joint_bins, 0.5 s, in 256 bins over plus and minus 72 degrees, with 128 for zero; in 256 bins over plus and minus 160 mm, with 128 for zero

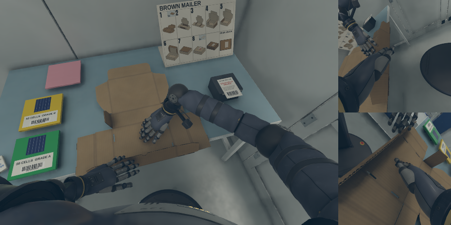R joints 47 8 -74 76 67 -73 -60, 428 62 814, 13 -19 -97, -48 85 -23, 28, tips 56 104 74, 27 141 100, 4 153 102, -18 145 97, -40 122 85. L joints -55 10 14 138 47 -63 -59, 180 217 832, 0 3 -100, -66 75 2, 30, tips 56 -104 74, 26 -143 97, 5 -153 102, -15 -146 96, -42 -126 79. Torso joints 778. Base. Head 7 58. Camera 116 7 1475, 52 6 -85, 12 -99 0

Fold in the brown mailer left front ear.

128 128 128 128 128 128 128 34 128 128 128 128 128 128 129 128 128 128 128 128 128 128 128 115 139 145 128 140 121 114 80 128 128 128 128 128 128 128 128 128 126 128 128 129 129 130 128 128 128 128 128 128
